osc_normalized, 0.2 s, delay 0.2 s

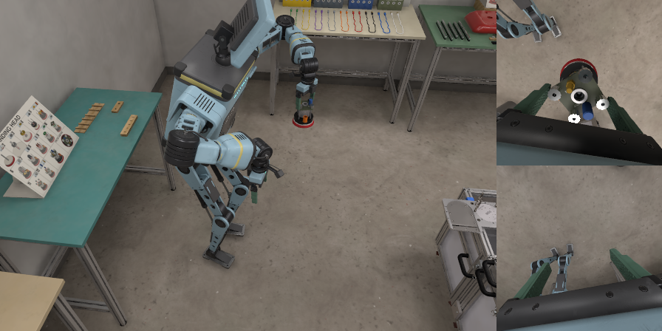R 330 -331 992, 0 1 -100, 0 -100 -1, 110. L 365 314 984, -1 0 -100, 42 91 0, 103. Base. Camera 637 -1302 2107, -24 68 -70, 95 33 -2

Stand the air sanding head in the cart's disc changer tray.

[0.000, 0.000, 0.000, 0.000, 0.000, 0.000, -1.00, 0.000, 0.000, 0.000, 0.000, 0.000, 0.000, -0.14, 0.000, 0.000, -0.099]
